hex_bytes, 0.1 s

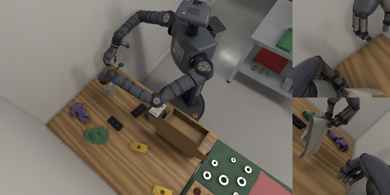R -319 1213 896, -11 99 -13, -61 -17 -77, 35, tips 15 22 124, 21 72 125, 4 72 125, -13 72 122, -28 74 109. L -328 1178 721, 0 100 0, 78 -1 -62, 0, tips 13 -40 124, 21 -51 126, 3 -52 126, -13 -47 122, -27 -49 110. Base. Camera 1386, -4 89 44, 100 5 0

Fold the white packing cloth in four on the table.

800800800800800800A21800800800800800800800800800800800800800800800800800800800800800FFF800800800800800800800800800800800800800800800800800800
